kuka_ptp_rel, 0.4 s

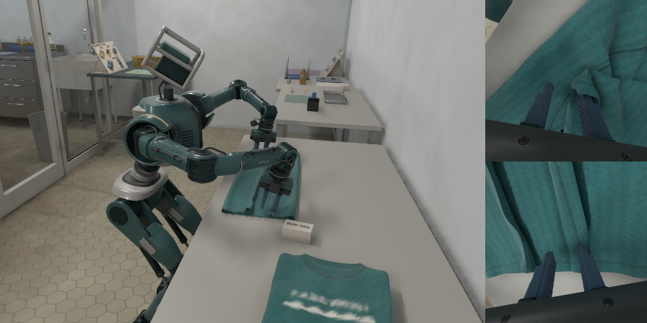R joints 92 38 -94 86 101 -97 -46, 475 -196 827, -22 -2 -97, 97 9 -22, 29. L joints 116 66 -119 121 107 -81 -1, 351 260 837, -14 -11 -98, 78 61 -17, 35. Torso joints 256. Base. Camera 651 -1377 1468, -21 91 -37, 97 24 3

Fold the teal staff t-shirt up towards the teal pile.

R: PTP_REL {A1 -0.38, A2 0.91, A3 0.21, A4 1.45, A5 1.63, A6 -1.51, A7 0.73}
L: PTP_REL {A1 -0.23, A2 1.80, A3 0.19, A4 1.95, A5 1.21, A6 -0.67, A7 0.32}
